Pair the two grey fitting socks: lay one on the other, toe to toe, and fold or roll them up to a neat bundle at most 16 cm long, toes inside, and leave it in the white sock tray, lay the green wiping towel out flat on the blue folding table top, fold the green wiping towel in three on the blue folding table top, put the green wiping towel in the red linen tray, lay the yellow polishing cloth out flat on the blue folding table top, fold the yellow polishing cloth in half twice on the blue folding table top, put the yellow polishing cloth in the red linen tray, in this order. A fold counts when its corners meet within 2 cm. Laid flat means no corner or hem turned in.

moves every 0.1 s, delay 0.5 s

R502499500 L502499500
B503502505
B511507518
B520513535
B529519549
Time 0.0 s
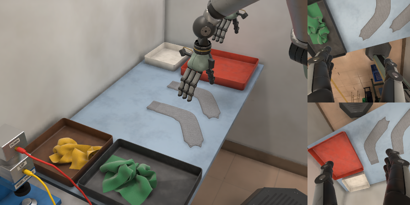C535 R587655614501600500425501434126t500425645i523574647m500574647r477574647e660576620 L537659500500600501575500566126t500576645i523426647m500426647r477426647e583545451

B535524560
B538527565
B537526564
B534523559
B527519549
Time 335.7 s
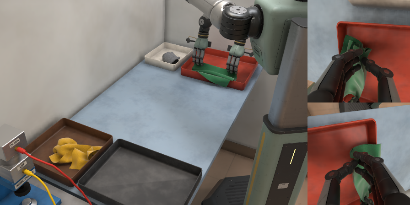C535 R608720641483595475446470422000t500488643i523496645m500505648r477495644e685615645 L562719666488597479547524585002t500515644i523500645m500496648r477501646e544609625

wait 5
R500499499501500500500 L501499499501500500500
R500500499502499499500 L501501500
R500502499504498498500e490495499 L502502501502500499500
R500504499505498497500 L502504501503500498500
R500505498506498496500 L501504501504500498500
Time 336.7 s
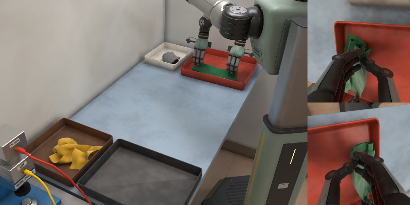C535 R608721642483595475446470422000t500488643i523496645m500505648r477495644e685615645 L563720666488597479547524585002t500515644i523500645m500496648r477501646e544609625

R500505498506498496500 L502504501504500498500
R501504498506498497500 L502503501503500498500
R501504499506498497500 L502503501503500498500
R501505498505498497500 L502504501503500499500
R501505498505498497500 L502504501504500499500e493509498
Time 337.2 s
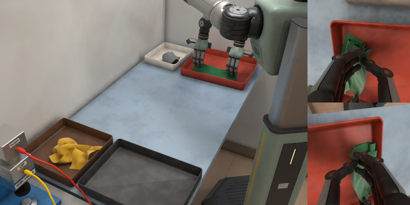C535 R608723642489598483447479418000t500488643i523496645m500505648r477495644e681613644 L563722667490598484547519586002t500515645i523500645m500496648r477501646e542610624

R501505498506498496500 L502504501504500498500
R500505499506498496500 L501504500503500498500
R500505498506498497500 L502504500503500498500
R501503499505498498500 L502503501503500499500
R501502498504499498500 L502502501502500499500
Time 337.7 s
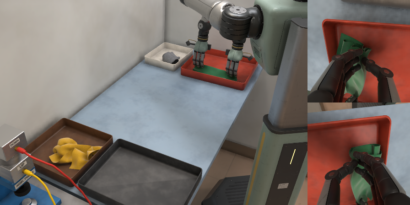C535 R608726642495600492449491414000t500488643i523496645m500505648r477495644e675612643 L564724669494599490548512587002t500515645i523500645m500496648r477501646e538612623

hold
hold
Rm500489496
Rt500504499i500504501m500494497r500504501
Rt500496500i500515502m500506498r500516502
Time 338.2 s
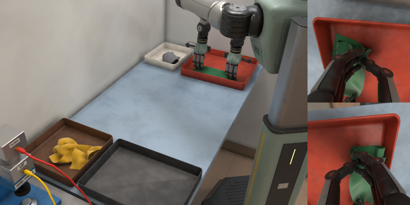C535 R608728642501600501452501413000t500488643i523496645m500505648r477495644e668612642 L565727670497600494548507587002t500515645i523500645m500496648r477501646e535614621

Rt500488501i500523502m500515498r500526502
Rt500486502i500519501m500519499r500521501
Ri500517501r500517501
Ri500510500m500508500
hold
hold
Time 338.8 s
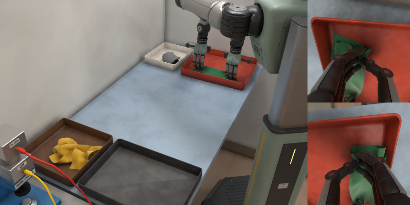C535 R608728642501600501452502413006t500485643i523507646m500509647r477507646e668612642 L564727670497600494548507587002t500515645i523500645m500496648r477501646e535614621

hold
hold
hold
hold
hold
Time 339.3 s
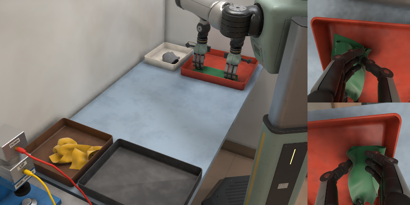C535 R608728642501600501452501413032t500474645i523524646m500523647r477523647e668612642 L564727670497600494548507587002t500515645i523500645m500496648r477501646e535614621

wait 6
R501496500
R501493500
R502489500
R502486499499499500500
R502485500 L501499499
R502486500
R502488500
R501491500
R500495499
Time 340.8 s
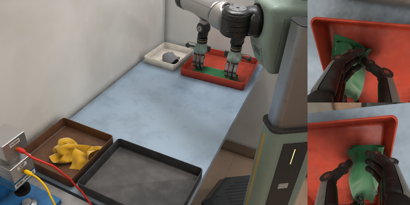C535 R608723642501600501452501412032t500474645i523524646m500523647r477523647e669609642 L564727670497600494548507587002t500515645i523500645m500496648r477501646e535614621

hold
hold
hold
R502499500500496500500t500498500i500502500m500503500r500503500
R503499501500492500500
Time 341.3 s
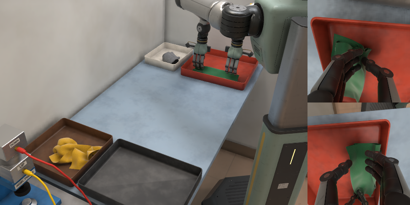C535 R608719642501600500452501412032t500474645i523524646m500523647r477523647e670606642 L564727670497600494548507587002t500515645i523500645m500496648r477501646e535614621

R502499503500488500500m500502500
R502499504500485500500
R502499503500483500500
R502500503500483501500
R502500503500483501500
R503500503500483500500
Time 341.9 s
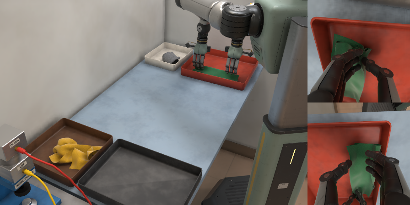C535 R609719643501600500460501409035t500473645i523525646m500526647r477526647e670605642 L564727670497600494548507587002t500515645i523500645m500496648r477501646e535614621

R502500503500483500500
R501500503501483500500
R502500503501483500500e495494497
R502500502500483500500
R502500501500483500500
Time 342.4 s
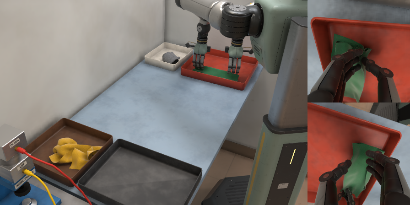C535 R609719645500600500491500400036t500473645i523526647m500526647r477526647e670603641 L564727670497600494548507587002t500515645i523500645m500496648r477501646e535614621

R502500502500483500500
R502501502500483500500e500501500
R501501502500483501500e502506502
R502502501500483501500
R502503502500483500500e501506501
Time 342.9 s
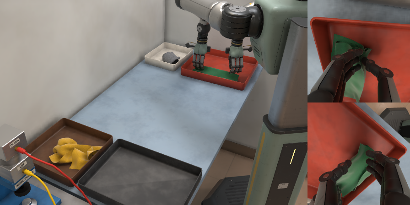C535 R609719647500600501523501403036t500472645i523526647m500526647r477526647e667600640 L564727670497600494548507587002t500515645i523500645m500496648r477501646e535614621

R501504502500483500500e502510502
R501504502500483500500
R502504502501483500500
R502506500500483500500e498507500
R501506500500484500500e502512502
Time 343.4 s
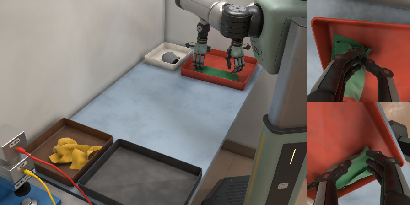C535 R610721648500600501553501415036t500472645i523526647m500526647r477526647e668601641 L565727670497600494548507587002t500515645i523500645m500496648r477501646e535614621

R501506500500484500500
R502505500500487500500
R501504499500490500500
R501502499
hold
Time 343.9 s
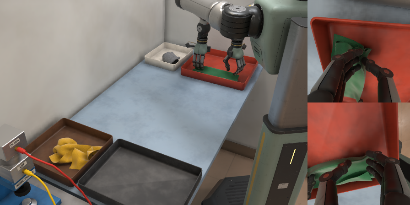C535 R610724650500600500577500437036t500472645i523526647m500526647r477526647e668605641 L564727670497600494548507587002t500515645i523500645m500496648r477501646e535614621

hold
hold
R501496499500503501500
R501493499500507501500
R501491498500512500500
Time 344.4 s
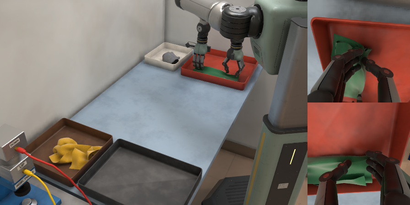C535 R610726650500600500587500451036t500473645i523526647m500526647r477526647e667605641 L564727670497600494548507587002t500515645i523500645m500496648r477501646e535614621

R501490498501516500500
R501491498501517500500
R501493498500517500500
R501496498500518501500
R501498499500518501500
R501500498500518500500
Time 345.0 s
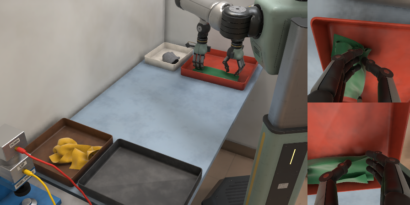C535 R610723650499600500580501440036t500473645i523526647m500526647r477526647e669604641 L564727670497600494548507587002t500515645i523500645m500496648r477501646e535614621

R502500499500518500500
R502499499500517500500
R501499498500517500500
R502500498500518500500
R501499498500518500500
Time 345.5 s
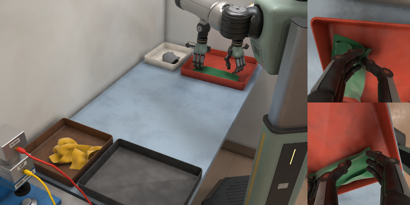C535 R610721649499600501556502417036t500472645i523526647m500526647r477526647e672607642 L564727670497600494548507587002t500515645i523500645m500496648r477501646e535614621

R502499498500517500500
R502500498500517500500e502504501
R502499499500518500500
R501498499500518500500
R501499499500517500500
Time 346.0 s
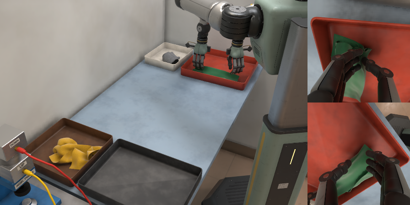C535 R610721649500600501521501402036t500473645i523526647m500526647r477526647e674610643 L564727670497600494548507587002t500515645i523500645m500496648r477501646e535614621

R501500499500517501500
R502503498500517500500
R502506498500516500500
R501509499500513500500
R501511499500509500500
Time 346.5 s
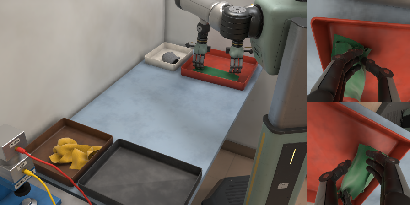C535 R611721648500600501492501400036t500472645i523526647m500526647r477526647e675613643 L564727670497600494548507587002t500515645i523500645m500496648r477501646e535614621

R501512499500505500500
R500512500
R500510500
R501506499
R501503498
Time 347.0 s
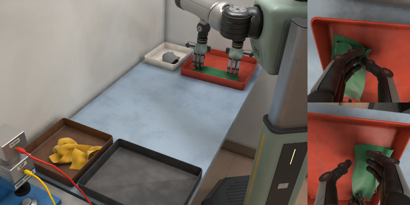C535 R611725648500600501464501407036t500472645i523526647m500526647r477526647e676618644 L564727670497600494548507587002t500515645i523500645m500496648r477501646e535614621

hold
hold
hold
Rt500504500i500497500m500496500r500496500
Rt500506500i500495500m500495500r500494500
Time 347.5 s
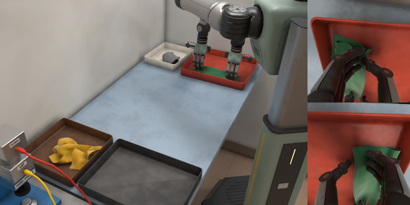C535 R611730648500600501461501408036t500472645i523526647m500526647r477526647e675621643 L564727670497600494548507587002t500515645i523500645m500496648r477501646e535614621

Rm500495500
Rt500506500i500495500m500495500r500494500
Rt500506500i500495500m500495500r500494500
Rt500506500i500495500m500495500r500494500
Rt500506500i500495500m500495500r500494500
Rt500506500i500495500m500495500r500494500
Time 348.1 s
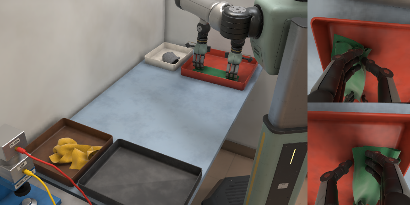C535 R611730648500600501461501408028t500477645i523522646m500522647r477522647e675621643 L564727670497600494548507587002t500515645i523500645m500496648r477501646e535614621

Rt500506500i500495500m500495500r500494500
Rt500506500i500495500m500495500r500494500
Rt500506500i500495500m500495500r500494500
Rt500506500i500495500m500495500r500494500
Rt500506500i500495500m500494500r500494499
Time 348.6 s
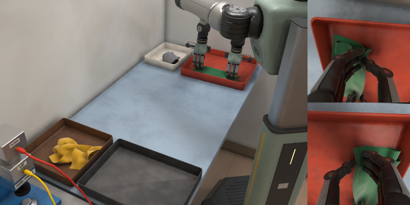C535 R611730648500600501461501408013t500484645i523515647m500515647r477514647e675621643 L564727670497600494548507587002t500515645i523500645m500496648r477501646e535614621

Rt500506500i500495500m500494500r500493499
Rt500507499i500495500m500493499
Rt500503499i500495500m500497499
Ri500494500
Rt500507497i500499499m500494498
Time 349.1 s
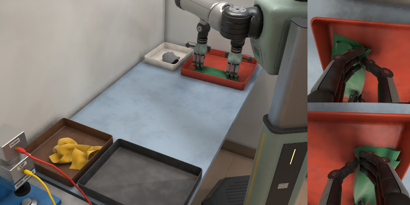C535 R611730648500600501461501408001t500491646i523508647m500509647r477506647e675621643 L564727670497600494548507587002t500515645i523500645m500496648r477501646e535614621

Rt500511495i500499498m500492497r500496498
Rt500513495i500499498m500491497
hold
Rt500512495
hold
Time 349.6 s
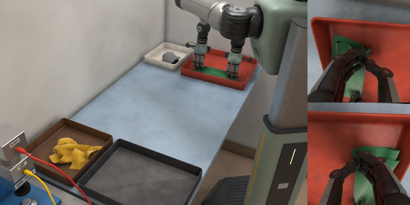C535 R611730648500600501461501408000t500491647i523502647m500509648r477502647e675621643 L564727670497600494548507587002t500515645i523500645m500496648r477501646e535614621

hold
Rt500514493i500498499m500490496r500495498
Ri500497499m500489496
Rt500515493r500494497
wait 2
Rr500495498
Lt500492497m500508497r500503499
Lt500493498i500501500r500502499
Lt500494498m500507497
hold
Lt500494498
Lt500495498i500501500r500502499
hold
R502499500 Li500500501m500506497
R502497500 L501497499501500500500i500499500
R501495499500501500500 L501495499
R501494499500502500500 L501494499501500500500i500500499
R501493498500502501500 L501494499501500500500
R501493498500502501500 L501494499501500500500i500501500
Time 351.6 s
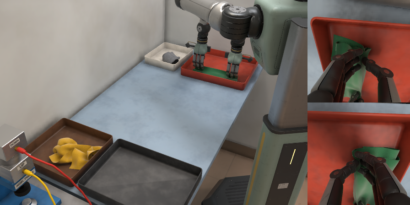C535 R611730648500600501461501408000t500493646i523500645m500510648r477501646e675621643 L564727670497600494548507587003t500516645i523500646m500496648r477501646e535614621

R500493498 L501494498501500500500
R500493498500501500500 L501494499
R500494498500502500500e497494500 L500495499501500499500t500495499
R501494498 L500495499
R501494497500502500500 L500494498501500500500
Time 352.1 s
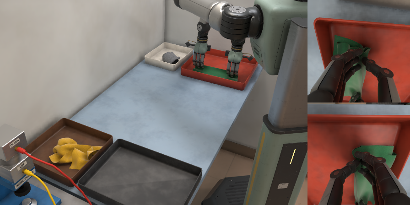C535 R611727648500600501459501409000t500493646i523499644m500510648r477501646e676620644 L565725670497600496548505587003t500516645i523499646m500496648r477501646e533613620

R501494497500502500500 L501494498501500500500m500506498
R501494498500502500500 L501495499501500500500t500495498
R501493498 L501495499502500500500
R501493497500502500500 L500494498
R500494496500502500500 L499494498501500499500
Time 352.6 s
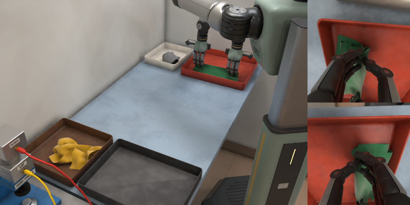C535 R610724647500600501456501410000t500493646i523499644m500510648r477500646e676617644 L564722669498600498548503587003t500516645i523500646m500496648r477501646e531611619

R500494496500502500500 L500494498501500499500
R500494497 L500494498e500495500
R501494497 L500494497
R501495497 L500495497
R501495496 L500496497
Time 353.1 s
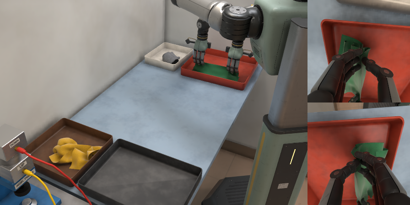C535 R610721646500600501453501412000t500493646i523499644m500510648r477500646e676616644 L564720669499600500549501587003t500516645i523500646m500496648r477500646e528610617

R500494497 L500494497
R500494496 L499494496
R500495495 L499494496
R500495495 L499495497
R500495496 L500495497
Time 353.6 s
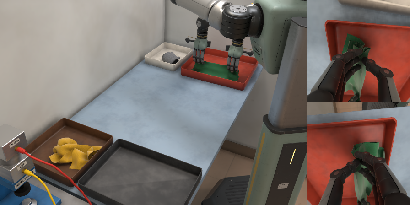C535 R610718645500600501452501412000t500493646i523499644m500510648r477500646e676614644 L564717668499600500549500587003t500516645i523500646m500496648r477500646e527608616

R499495496 L500495497
R499495495 L499495496
R499495495 L498495496
R499496495 L499496495
R499496494 L499496495
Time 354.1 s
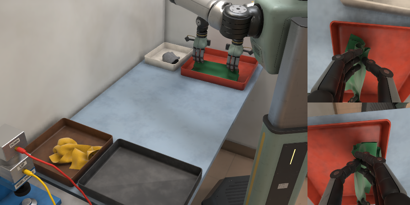C535 R609716643500600501452501412000t500493646i523499644m500510648r477501646e675613644 L563715667499600500549500587003t500516645i523500646m500496648r477500646e526606615

R500496494 L499496496
R500496495 L499496496
R499497495 L499496495
R499497494 L498497495
R499497494 L498497495
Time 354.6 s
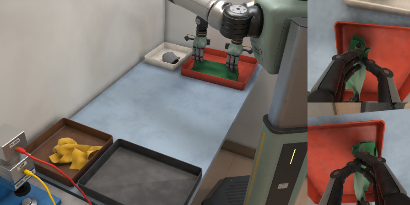C535 R608714641500600501452501412000t500493646i523499644m500510648r477501646e674612643 L562713665499600500549500587003t500516645i523500646m500496648r477500646e524605613

R498497494 L498497494
R498498494 L498498494
R499499493 L498499495
R499499493e496497499 L499499495
R499499493 L499498495
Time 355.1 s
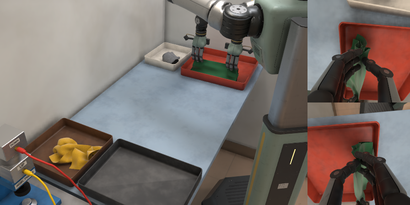C535 R606712639500600501452501412000t500493646i523499644m500510648r477501646e673611643 L561712662499600500549500587003t500516645i523500646m500496648r477500646e522604612

R499499494 L498499494
R499499494e495497498 L498499493
R499499493 L498499494
R499499493 L498499494
R499499494e496497499 L498498494
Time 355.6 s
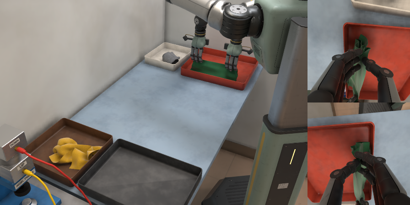C535 R605712636500600501452501412000t500493646i523499644m500510648r477501646e671610643 L560711660499600500549500587003t500516645i523500646m500496648r477500646e520604610

R499500494 L498499494
R499500494 L498499495
R499500494 L498500495
R498499494 L498499495
R499500494 L498499494
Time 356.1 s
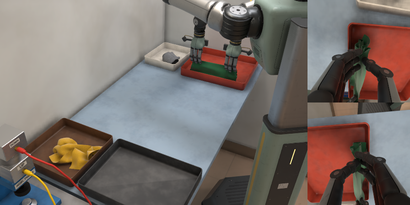C535 R603712633500600501452501412000t500493646i523499644m500510648r477501646e669609642 L558711657499600500549500587003t500516645i523500646m500496648r477500646e517604608

R499500494 L497499494
R499500494 L498499494
R499500494 L498499495
R499500494 L498500495
R499499494 L498499494
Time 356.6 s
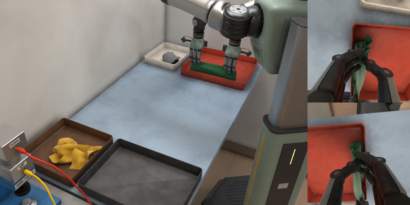C535 R602712630500600501452501412000t500493646i523499644m500510648r477501646e667609641 L557711654499600500549500587003t500516645i523500646m500496648r477500646e515604606

R499499494 L498499494
R499499494 L498499495
R499500494 L498499495
R499500494 L498499494
R499499494 L498499494
